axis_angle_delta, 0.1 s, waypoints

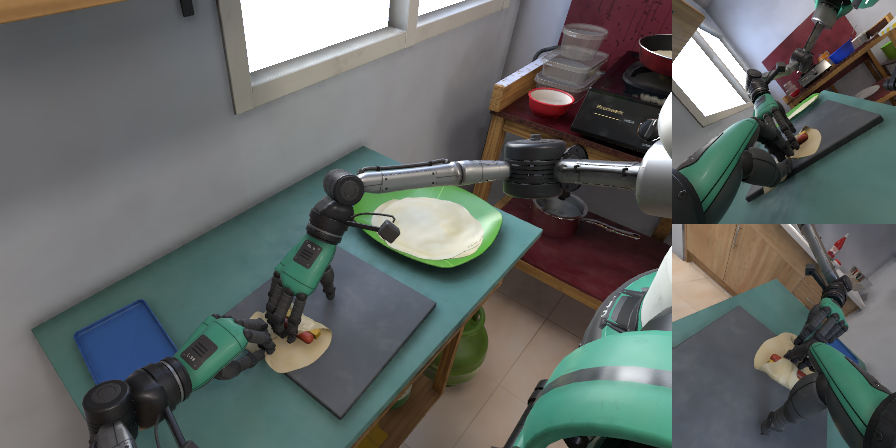R 490 101 28, 0 2 -100, -8 100 2, 95, tips 15 -8 124, 21 102 125, 4 102 125, -13 102 122, -27 100 104. L 490 207 35, 2 -61 -79, -3 79 -62, 0, tips 15 -43 123, 24 -56 125, 6 -56 124, -10 -42 58, -21 -41 52. Base. Camera 150 411 611, 51 -57 -65, -74 -67 0

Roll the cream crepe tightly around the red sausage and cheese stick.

right position: 0.0 -0.5 0.0; rotation: 1.00 -0.08 0.03 0.6; gripper: 9.4; thumb: 0.0 0.0 0.0; index: 0.0 -0.1 0.0; middle: 0.0 -0.1 0.0; ring: 0.0 -0.1 0.0; little: -0.1 0.1 0.0
left position: -0.1 -0.1 0.1; thumb: 0.1 -0.2 0.0; index: -0.1 0.2 -0.1; middle: 0.0 0.0 0.0; ring: 0.0 0.0 0.1; little: 0.0 0.1 0.1
base: 0.1 0.0 0.0
